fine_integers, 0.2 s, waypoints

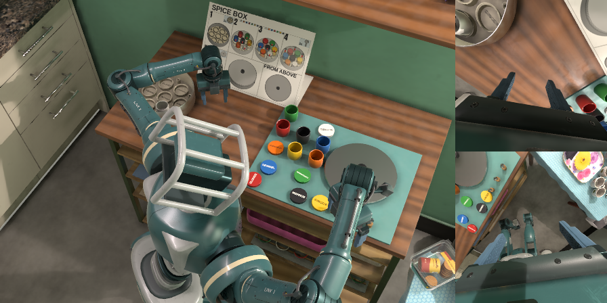R 350 -225 1132, 0 0 -100, 0 -100 0, 110. L 297 477 924, 0 0 -100, 95 -32 0, 64. Base. Camera -147 -690 2348, 22 54 -81, 90 -43 -4
35047,-22521,113209,31409,-23,25,11000,29652,47709,92396,-25449,-18340,14,6389,0,0,0

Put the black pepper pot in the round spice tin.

35072,-22525,113189,31414,-23,11,11000,33659,44454,92445,-25187,-18758,-15,6725,2,-2,0
